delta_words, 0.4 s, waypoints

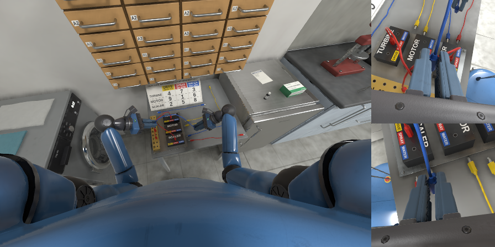R 69 690 372, -72 69 -7, -8 2 100, 12. L -173 580 337, 74 59 33, 38 5 -92, 12. Base. Camera 794, 0 86 50, 100 0 0

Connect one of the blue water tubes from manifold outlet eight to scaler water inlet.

R left 70 down 7 near 34 tipnear 1 cw 1 tipleft 18 close 12 L left 18 down 84 near 41 tipaway 4 tipright 15 close 12 B500500500
